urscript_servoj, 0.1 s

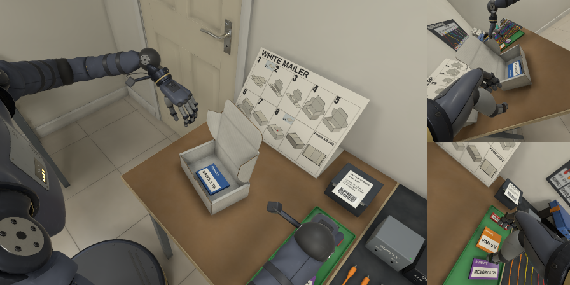R joints 30 44 -16 85 49 -69 -2, 610 -387 879, 0 0 -100, 98 18 0, 78, tips 15 0 124, 21 94 125, 4 93 125, -13 94 121, -28 95 107. L joints 45 47 -46 99 93 -62 -40, 525 143 934, 6 -20 -98, -28 94 -21, 40, tips 15 -19 125, 21 -74 125, 4 -74 125, -13 -75 122, -27 -77 109. Torso joints 704. Base. Camera 245 -478 1569, 37 55 -75, 84 -55 1
servoj([0.5297, 0.7624, -0.2774, 1.4853, 0.8573, -1.2007, -0.0406]) # right
rq_move(47) # right
set_thumb([0.015, 0.000, 0.124]) # right
set_index([0.021, 0.094, 0.125]) # right
set_middle([0.004, 0.093, 0.125]) # right
set_ring([-0.013, 0.094, 0.121]) # right
set_little([-0.028, 0.095, 0.107]) # right
servoj([0.7935, 0.8247, -0.8017, 1.7342, 1.6191, -1.0852, -0.7050]) # left
rq_move(149) # left
set_thumb([0.015, -0.019, 0.125]) # left
set_index([0.021, -0.074, 0.125]) # left
set_middle([0.004, -0.074, 0.125]) # left
set_ring([-0.013, -0.075, 0.122]) # left
set_little([-0.027, -0.077, 0.109]) # left
set_torso([0.704])
set_base([0.000, 0.000, 0.0000])

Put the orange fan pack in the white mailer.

servoj([0.5551, 0.7538, -0.2844, 1.4362, 0.8646, -1.1841, -0.0808]) # right
set_ring([-0.013, 0.095, 0.121]) # right
servoj([0.7931, 0.8255, -0.8013, 1.7349, 1.6203, -1.0854, -0.7051]) # left
rq_move(150) # left
set_thumb([0.015, -0.019, 0.124]) # left
set_ring([-0.013, -0.076, 0.122]) # left
set_little([-0.028, -0.077, 0.109]) # left
set_base([0.000, 0.000, -0.0001])
